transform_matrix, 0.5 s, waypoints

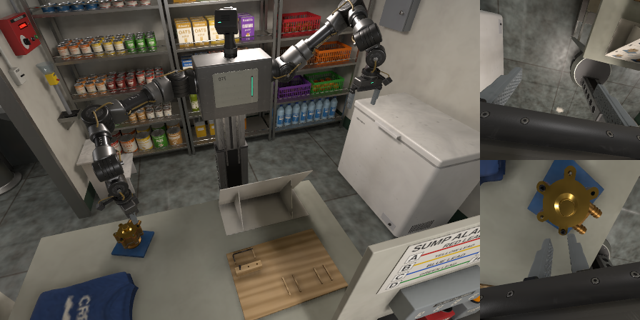R 466 -552 167, 0 0 -100, -88 -47 0, 24. L 371 518 482, 0 0 -100, 0 -100 0, 110. Base. Camera 1245 -260 1023, -76 18 -63, 26 97 -4
right matrix: 0.466 -0.885 0.000 0.466 -0.885 -0.466 0.000 -0.552 0.000 0.000 -1.000 0.167; gripper: 0.024
left matrix: 1.000 0.000 -0.001 0.371 0.000 -1.000 0.000 0.518 -0.001 0.000 -1.000 0.482; gripper: 0.110
base: 0.000 0.000 0.000

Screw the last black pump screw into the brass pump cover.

right matrix: 0.586 -0.810 -0.002 0.480 -0.810 -0.586 0.001 -0.556 -0.002 0.001 -1.000 0.172
